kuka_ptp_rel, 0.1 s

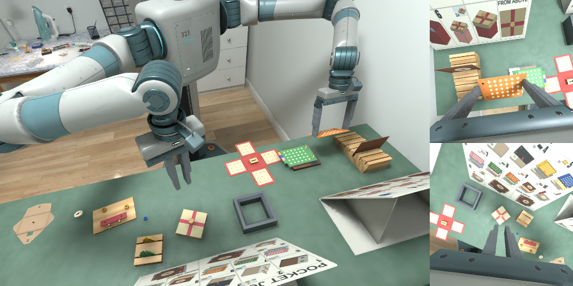R joints 96 67 -80 114 -83 103 60, 513 -408 260, 1 -2 -100, -21 -98 2, 18. L joints 97 40 -106 104 83 -65 37, 656 175 128, 22 -13 -97, -50 -87 0, 119. Torso joints 704. Base. Camera 804 -549 707, -52 46 -72, 70 71 -4

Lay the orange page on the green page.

L: PTP_REL {A1 -0.35, A2 -2.96, A3 -0.20, A4 -2.41, A5 2.08, A6 -2.43, A7 0.01}
L: GRIP(115.0)
